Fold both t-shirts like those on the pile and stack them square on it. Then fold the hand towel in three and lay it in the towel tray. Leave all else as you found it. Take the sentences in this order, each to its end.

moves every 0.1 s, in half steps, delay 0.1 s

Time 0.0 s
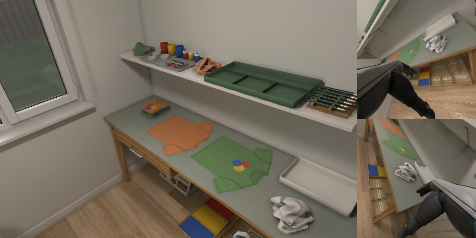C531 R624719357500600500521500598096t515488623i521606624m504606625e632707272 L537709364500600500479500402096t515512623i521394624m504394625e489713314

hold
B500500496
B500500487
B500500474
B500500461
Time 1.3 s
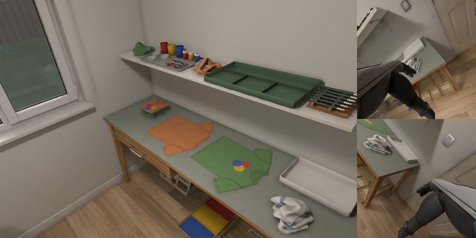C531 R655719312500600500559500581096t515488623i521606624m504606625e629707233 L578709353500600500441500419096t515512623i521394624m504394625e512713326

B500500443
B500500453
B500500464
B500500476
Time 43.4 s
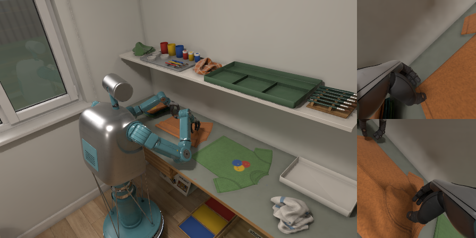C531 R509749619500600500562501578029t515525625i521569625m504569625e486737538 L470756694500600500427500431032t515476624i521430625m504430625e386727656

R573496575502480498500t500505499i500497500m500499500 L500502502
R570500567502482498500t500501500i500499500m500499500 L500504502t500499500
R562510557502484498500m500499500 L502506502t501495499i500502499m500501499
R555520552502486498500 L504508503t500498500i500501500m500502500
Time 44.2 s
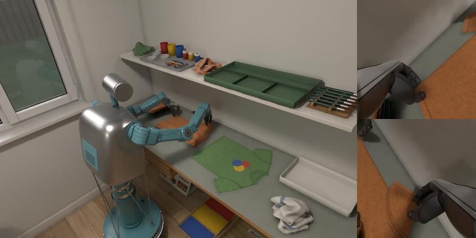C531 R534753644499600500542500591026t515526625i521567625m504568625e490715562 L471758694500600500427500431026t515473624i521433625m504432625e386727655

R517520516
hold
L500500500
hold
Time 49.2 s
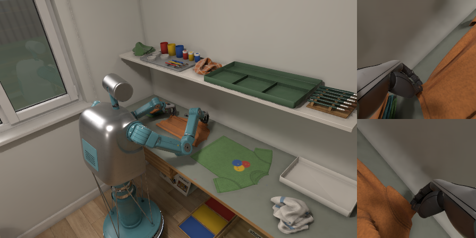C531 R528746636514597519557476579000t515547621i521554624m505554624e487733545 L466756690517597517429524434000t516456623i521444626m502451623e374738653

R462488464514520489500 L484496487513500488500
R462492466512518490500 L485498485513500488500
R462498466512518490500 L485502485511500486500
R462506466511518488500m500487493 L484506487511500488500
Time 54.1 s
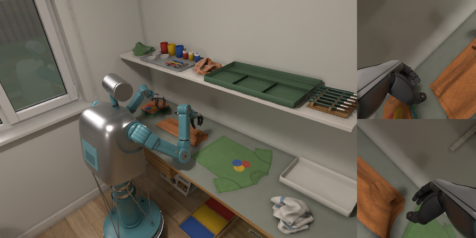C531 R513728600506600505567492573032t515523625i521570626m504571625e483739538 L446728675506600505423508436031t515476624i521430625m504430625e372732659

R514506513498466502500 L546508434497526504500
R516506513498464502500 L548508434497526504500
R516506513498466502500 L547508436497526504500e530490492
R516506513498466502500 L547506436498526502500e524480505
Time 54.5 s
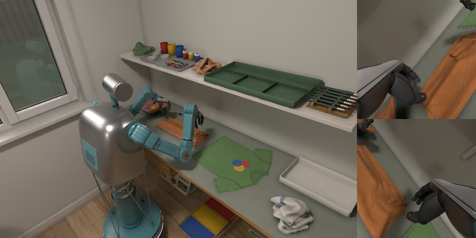C531 R515729602504600504550494587032t515523625i521570626m504571625e486737537 L454729662504600503414505449031t515476624i521430625m504430625e379732655

R516510511498466502500 L545508435498526502500e520472512
R516510511498466500500 L547510436498526502500e522466514
R514510511498466500500 L547510438498526502500e522464512
R512512511498466502500 L544512439497526504500e524462511
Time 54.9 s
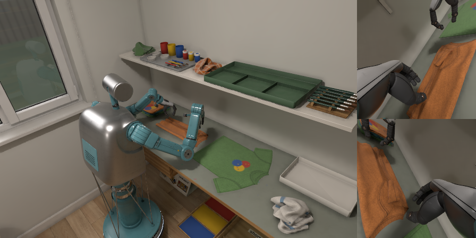C531 R519731605502600503524497597032t515523625i521570626m504571625e489734537 L466731647502600502405503469031t515476624i521430625m504430625e384727657

R512512513498466502500 L543512439497524504500e527462507
R512512513498466502500 L543510437498524502500e531470496
R512510513498466502500 L545510435498526500500e536484481
R512510511498466502500 L548510432498528500500
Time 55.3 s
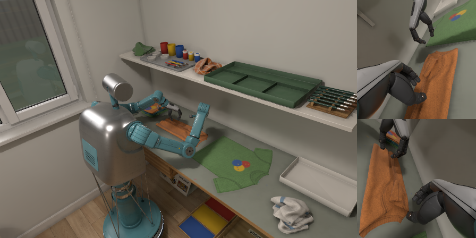C531 R521733608500600501498499600032t515523625i521570626m504571625e492730538 L475734634500600500401500487031t515476624i521430625m504430625e391719658

R512512513498468500500 L553512429500528500500
R511514514500468500500 L555512425500526500500
R511514518500470500500 L555514425500526498500e546480462
R510514520500470500500 L555516427498526498500e544462474
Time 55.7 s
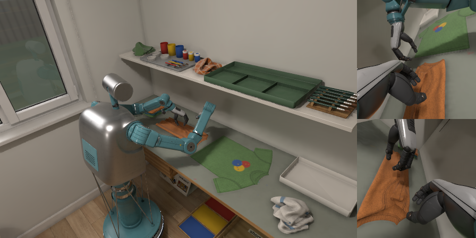C531 R524736611499600500474500597032t515523625i521570626m504571625e494725541 L486736618499600500400499506031t515476624i521430625m504430625e401717650

R508516522500470500500 L552518433498526498500e541452479
R508518522500468500500 L548518440498526500500e538452475
R506518520500468498500 L543522445500528500500e534458470
R503518517500470498500 L538524450500526498500e531466467
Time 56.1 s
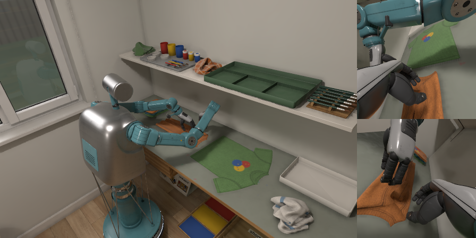C531 R525740615499600500453500588032t515523625i521570626m504571625e496719547 L497740605499600500403499526031t515476624i521430625m504430625e410708644

R502522513500474500500 L530526461498524498500e524476470
R501524506500478500500 L524528472498522498500e518482473
R499526504500484500500 L520530480500516500500e516488472
R499528504 L520530483500510500500e516492472
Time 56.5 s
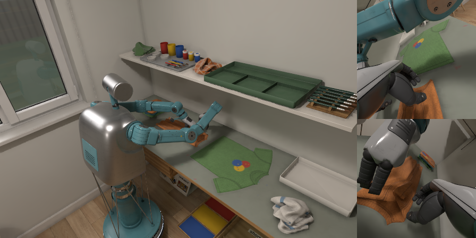C531 R526744617499600500438500578032t515523625i521570626m504571625e496713552 L503746597500600500409500542031t515476624i521430625m504430625e415702637

R499532504500496498500 L517532485498506500500e513496476
R498534502 L513534488498506498500e509504477
R498530502500498500500 L507528493500504498500
R498522502 L503522496500504500500
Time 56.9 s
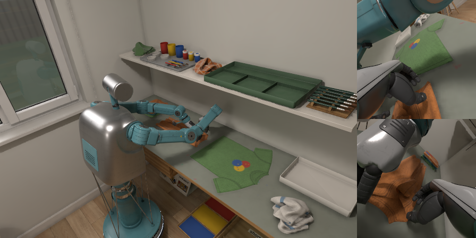C531 R525751618500600500435500576032t515523625i521570626m504571625e495715553 L506753594500600500412500547031t515476624i521430625m504430625e418701631

R500512500 L500514498
L500504500
hold
hold
L500500500
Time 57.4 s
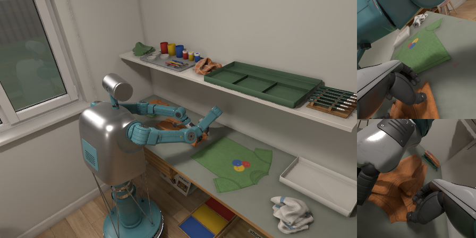C531 R525753618500600500435500576032t515523625i521570626m504571625e495715553 L506755594500600500412500548031t515476624i521430625m504430625e418702630

R500506500 L500504502
R498514500 L499512504
R496524499 L497518506
R496528499 L495520505
R498522500 L497516504
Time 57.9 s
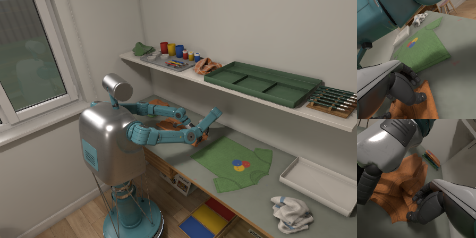C531 R525756618500600500435500576032t515523625i521570626m504571625e494716553 L506757594500600500412500548031t515476624i521430625m504430625e418704630

L500508502
R500502500
hold
hold
hold
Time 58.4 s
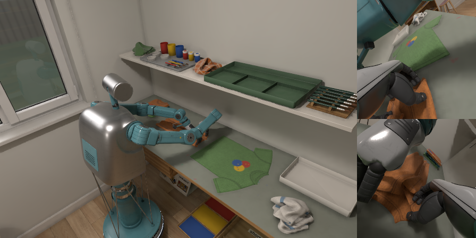C531 R525759618500600500435500576032t515523625i521570626m504571625e494717553 L505759595500600500412500548031t515476624i521430625m504430625e418705630

R500508500 L500508500
R500514500 L500514500
R500514500 L500514500
R500510500 L500510500
R500508500 L500508500
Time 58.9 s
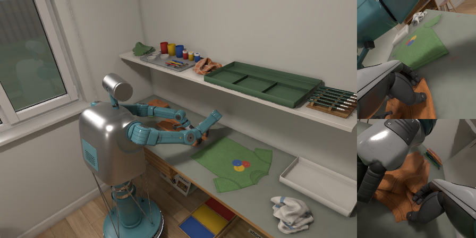C531 R525761618500600500435500576032t515523625i521570626m504570625e494718553 L505761595500600499412500548032t515477624i521430625m504430625e417706629

R500510500 L500508500
hold
Ri499501500
Ri499502500 L500508502
hold
Lt501501500
hold
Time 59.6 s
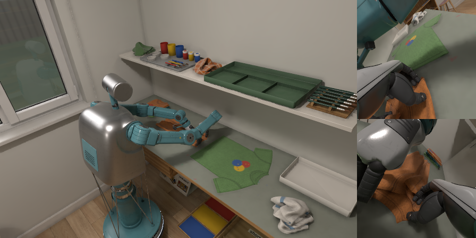C531 R524761618500600501435499576031t515523625i521569625m504570625e494718553 L505761595500600500412500548031t515476624i521430625m504430625e418706629

Ri500502501
Rt500503499i500501500 Lt501497500i500502500m500502500
R500508502t501511498i500496499m500498500 L498508502t502486497i500508498m500505498
R499508504t502522494i500488497m500493498 L497506504t503473492i500516495m500509497
R497506504t503532487i499480493m500489496 L497506504t505462484i499523491m500513495
R498506502t504532484i499477491m500488496 L498506502t504469485i499519492m500511496
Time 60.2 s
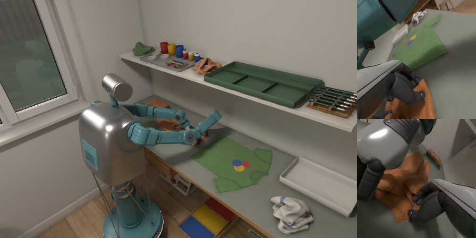C531 R524761619500600501435499576016t516534622i521565624m504567624e493718553 L505762595500600500412500548013t516465622i521439623m504435624e417706630

R498506502t503522488m500491497 L496502501t503478489i500516494m501508498
Rt503521489i500482493m500493498 L495504503t504477488i501518493m501506499
R497506504t503521489i499481493m500493498 L497506504t504477488i500520492m500507498
R495506503t503522488i498480492m501492498 L495506503t504476487i497521491m500509497
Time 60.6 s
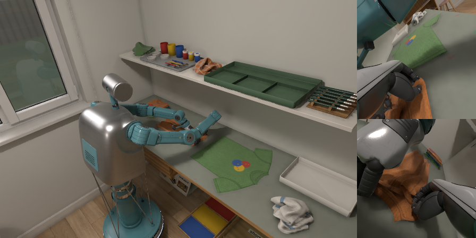C531 R524762619500600500435500576000t517546618i521559623m504559622e493718553 L504762595500600500412500548000t516454619i522442623m505443622e416707631

R495508503t504524487i499479491m501491497 L495506503m500509497
R497508504i503478491m501491497 L495508503t504475486i495520491m501510497
R497508504t506525486m500491496 L495508503t504474486i494521491m501510496
R497508504t505526486i502477490m500490496 L495508505i496522490m500510496
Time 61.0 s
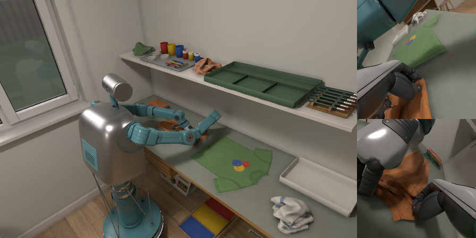C531 R523762619500600500435500576000t515546619i518558624m504558623e493718554 L504762596501600499412501548000t516454619i524444623m504444623e416707632

Ri499477489 Lt505473484i498524488m500511495
Rt504527485m501489496 Lt505472484m500512495
Rm501489495 Li498525488
Ri499476489
Lt506472483m502512494
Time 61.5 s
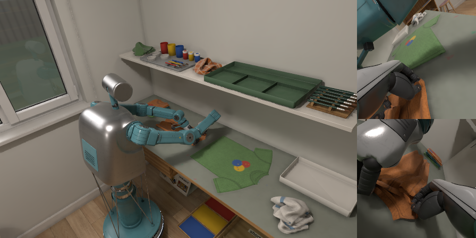C531 R523761620500600500435500576000t516546620i521558624m504557624e493718554 L503762595501600499412501548000t514453620i521444624m503445624e416707633

Rt504528484 Lt506471483i498526487m502513494
Ri499476488m500489495
L499510506
hold
R498506502t504529484 L497504506
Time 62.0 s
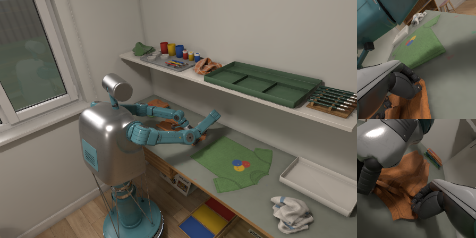C531 R523761620500600500435500576000t516545620i521557624m504557624e493718554 L503762596501600499412501548000t515454621i522444625m505445624e416707633

R495494503498498500500 L495490507500502500500t506470482
R493478505496498497500m501488495 L494472509
R490460508496500497500t504529483i499474487m501488494 L489454512496502497500e493470535
R488450510494500497500m502487494 L485446513497504495500m500514493e489464545
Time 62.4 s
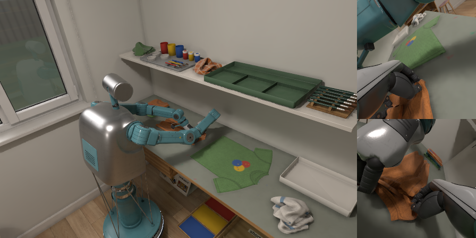C531 R522759620501600499434501575000t516546621i521558625m503557625e493718554 L502759597501600499413501549000t515454621i522444625m505445625e415706635

R487448512494500497500t505530483 L480446519497504495500i497526486e483472546
R485452515496500497500 L480448520494504497500e482476541
R482456519496500497500 L482448521495506495500e480472539
R479460522496500497500 L481452523495506495500e480470539
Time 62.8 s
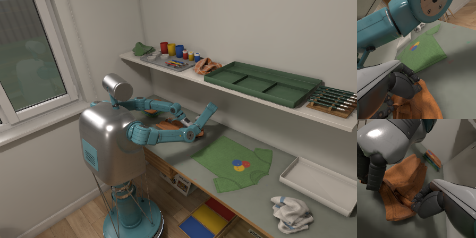C531 R520749623503600496434505575000t516546621i520559625m505557625e493715556 L499748600504600496414506551000t514454621i521445625m501446624e412700645

R477462526496500497500m500486493e501480515 L477454526493506495500e473478542
R474464528496500497500t504530482i499472487e504476513 L471458531493506495500
R472462529e501472515 L469460535495506495500t507469482
R470466531498500498500i499472486e499474514 L469466533495504495500
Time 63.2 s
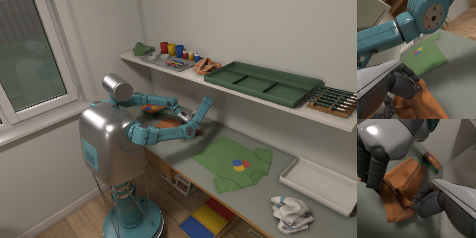C531 R515741628505600493435509575000t516546621i521559625m505557625e493711560 L494738606509599492417512554000t514454621i521445625m501447624e406695654

R474476528e502476513 L472474527494504497500i498527486
R482486519e502482509 L480486520
R492492509500500500500e501490504 L490494510498502500500t507469481
R498498502
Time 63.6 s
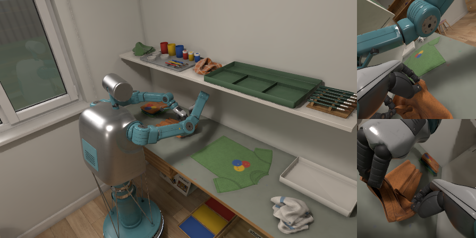C531 R510735633507599492435510575000t516546621i521559626m506557625e493706562 L488732612511599489419516556000t514453621i521444625m501446625e400694660

hold
hold
hold
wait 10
B501503500
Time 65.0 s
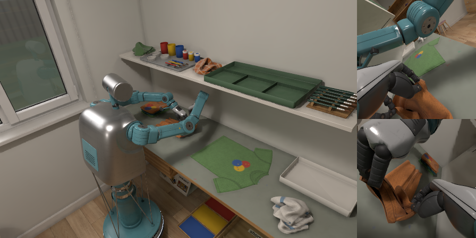C531 R509735634507599492435510575000t516546621i521559626m506557625e493706562 L488732612511599488419516556000t514453621i521444625m501446625e399694661

B501512500
B501525500
B501539500
B502549500
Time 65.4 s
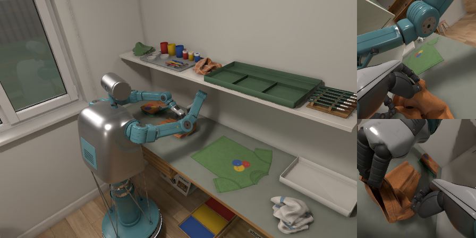C531 R505735639507599492435510575000t516546621i521559626m506557625e490706566 L483732617511599488419516556000t514453621i521444625m501446625e396694665

B502556499
B502559499
B502558499
B502554500
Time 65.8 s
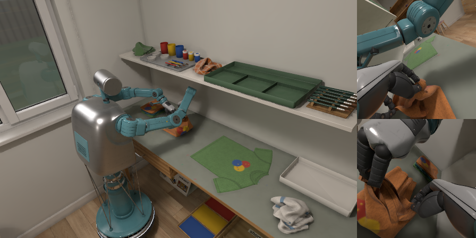C531 R487735657507599492435510575000t516546621i521559626m506557625e473706584 L466732635511599488419516556000t514453621i521444625m501446625e379694682

B502547500
B501536500
B501523499
R503500496500500500500 B500510500
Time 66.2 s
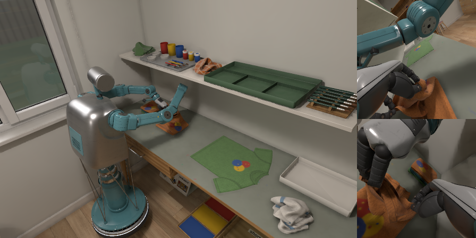C531 R474735672507599492435511575000t516546621i521559626m506557625e459706599 L453732650511599488419516556000t514453621i521444625m501446625e365694698

hold
hold
hold
hold
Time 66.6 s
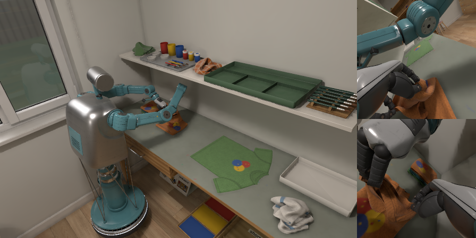C531 R473735672507599492435511575000t516546621i521559626m506557625e457705601 L452732650511599488419516557000t514453621i521444625m501446625e363694700

hold
hold
hold
R493504507498498491500 L490506510497500495500
R485510513493498482500e500496502 L480512520492502490500
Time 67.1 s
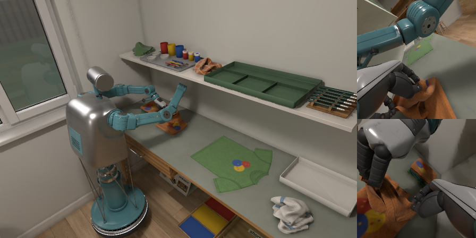C531 R473735672508599492435511575000t516546621i521559626m506557625e457705601 L452732650511599488419516557000t514453621i521444625m501446625e363694700

R476516520491496472500e498496508 L471522531486502487500
R473520521488496465500 L467528534481502482500
R471526523487496463500 L465530534480504480500
R473528523487494463500 L465532532481504482500
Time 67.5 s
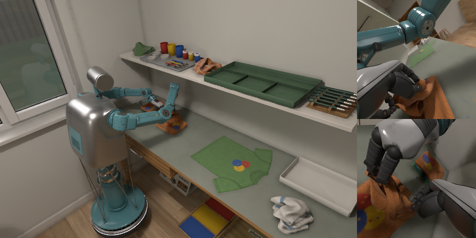C531 R469738676529595485437531572000t516546621i521558626m506557625e456705603 L446737656522595477423531555000t513453621i521445625m501446625e353703705

R473530521487492465500 L470534529483502482500
R475534522484492466500 L473538525485502483500
R480538520482492466500 L475542526485504483500
R482538519482492468500 L479546526485504485500
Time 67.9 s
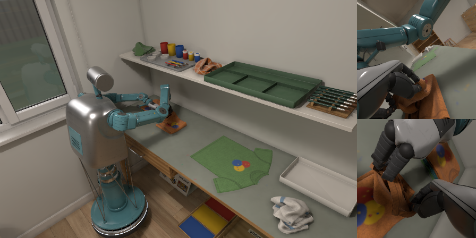C531 R465745680553582477445554564000t516546621i521558625m506557625e451706609 L440744662534588466429548552000t513453621i521445625m501446625e340716707

R485532513485494473500 L484540519486504487500
R490524510488494479500 L491528513492502490500
R495514505494496489500 L495514505495500495500
hold
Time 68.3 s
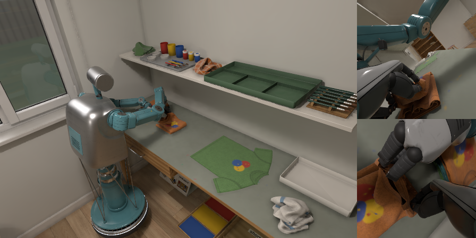C531 R463751683568568472453569555000t516546621i521558625m506557625e444706615 L438751665540581458435558549000t513453621i521445625m501446625e334726703

L500502500
R500500498500500500500
hold
R500500500
hold
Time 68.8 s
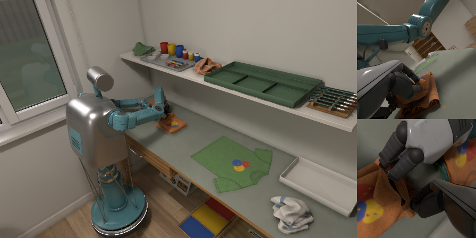C531 R463751683569567472454570555000t516546621i521558625m506557625e443706615 L438751665540581457435558548000t513453621i521445625m501446625e334727703

hold
L500500498
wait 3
R495504503498500498500 L496506501500502500500
R491508506495502495500e487492512 L493512503
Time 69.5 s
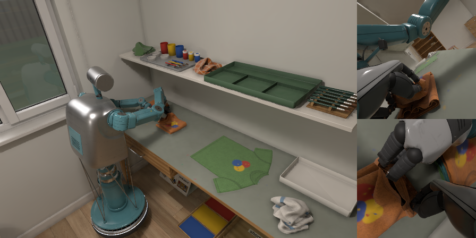C531 R463751683568567472454570555000t516546621i521558625m506557625e443706615 L438751665540581457435558548000t513453621i521445625m501446625e334727703

R489510506493502495500e485488515 L493514503
R491510506495500495500e487490514 L493510503
R493508503e493494507 L496506501
Re498498502 L498502502
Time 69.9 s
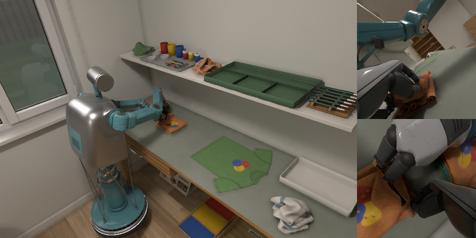C531 R461753684571564469457573552000t516546621i521558625m506557625e440705618 L436754665540581457435558549000t513453621i521445625m501446625e333729702

hold
hold
hold
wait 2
R500500498
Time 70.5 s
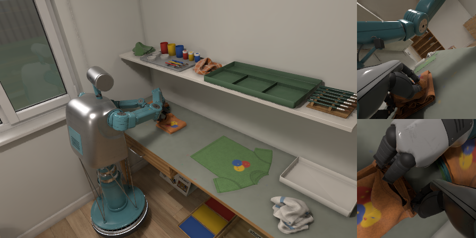C531 R460753684571563469457574552000t516546621i521558625m506557625e440704618 L436754665540581457435558549000t513453621i521445625m501446625e332729702

hold
hold
hold
R500500502t504528484i499475487m499487493 Lt506472484i498525487m504512494
R500498502t501513494i500485494m499493496 L502500502t504486494i499515494m504506497
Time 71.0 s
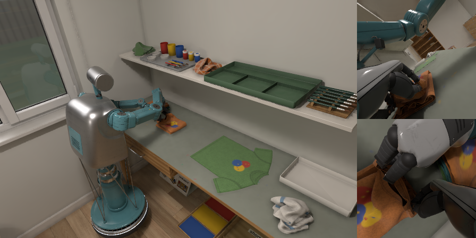C531 R461753684571564469457574552000t516546621i521558625m506557625e440704618 L436754666540581457435558549000t513453621i521445625m501446625e332729702

R497496504t499492502i500500499m499503499e501490506 L501498504500500498500t502508502i500498499m502495500
R497496506t499489503i500501500m500502500e501484506 L499496504t501510503i499498500m501497500
R497494504498500500500t499482503i499508500m500508500e499484506 L497494504t501517503i499492500m501492500
R498490502500500502500t499490502i500504501m500503501e502486502 L497490504502500502500t501510502i500496501m501497501
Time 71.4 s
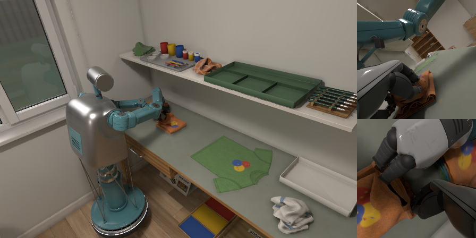C531 R460753684571563469457574552003t515540623i521558625m504559625e440703619 L436753666541581457435559549001t515459623i521443625m504443625e332729702

R496482501505500507500t500491500i500507500m500506500e516486493 L493482503503494507500t500509500i500493500m500493500
R495474503512500511500t500492500i500507500m500507500e530482483 L491476504506490513500t500509500i500491500m500491500e490456533
R493460505517500516500t500494500m500507500e535482478 L486466508508486520500e490436541
R493450507519500518500 L482454511512484523500t500504500
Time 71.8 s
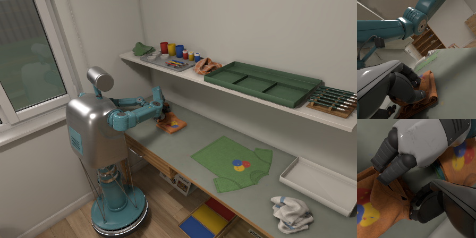C531 R459749685568567472454570555025t515527624i521567625m504566625e443699618 L435750667538584460431554548023t515473625i521435625m504434625e331724706

R493450503519500518500 L478452510511482525500
R494458499519500520500t500498500i500501500m500501500 L477456512510480522500
R500472492516502522500i500501500m500501500 L477462514509476518500
R505482485511502525500i500502500m500502500 L473468515508470512500
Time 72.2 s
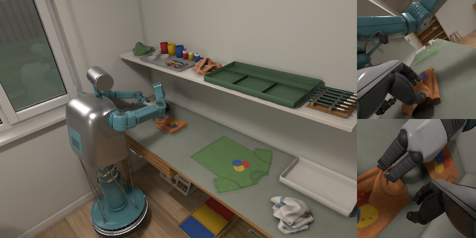C531 R457740686558579482445555563032t515523625i521570625m504570625e450697612 L430741670528592472417538542032t515476625i521430625m504430625e329709714

R513488476507502526500t500499500 L468472516509468508500
R519490465507502526500t500498500i500502500m500502500 L468472518509466506500
R525492454507502526500 L468474520509466508500
R529492447508502524500t500498500i500502500m500502500 L462472525511466508500
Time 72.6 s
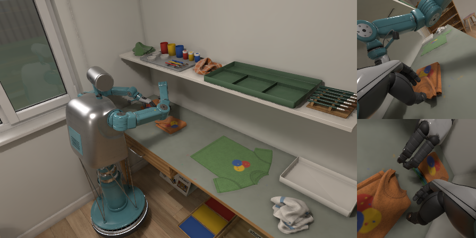C531 R459737681543590488438539568035t515522624i521572625m504573625e456700605 L424735673526595484408530524032t515476625i521430625m504430625e323702717

R529490436508502524500 L452470525511466506500
R486496511499500494500 L492498500500500500500 B500500500
hold
R476498528
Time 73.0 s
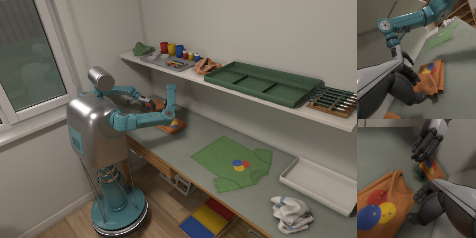C531 R464736674532594491435529570039t515520624i521574625m504574625e461703596 L423733674525596489405527517032t515476625i521430625m504430625e322700717

hold
hold
L498498502
L504498499
